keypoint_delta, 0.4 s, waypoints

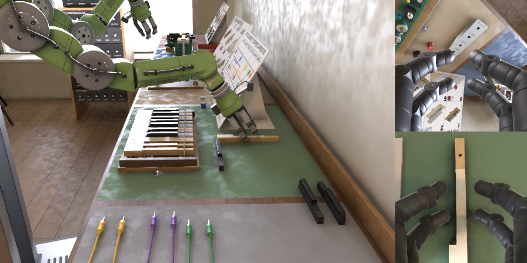R 158 450 979, 57 82 1, 3 -1 -100, 28, tips 19 -22 147, 18 22 147, -18 22 147, -18 -22 146. L -219 247 1578, 19 85 49, -66 -26 70, 15, tips 19 16 146, 18 -16 146, -18 -16 146, -18 15 146. Base. Camera 486, 0 42 91, 100 0 0

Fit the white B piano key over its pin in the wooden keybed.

R500507500500499505500499496t500500500i500500500m500501500r500500500 L500500500497499503503501497t500499500i500501500m500501500r500500500 B500500500
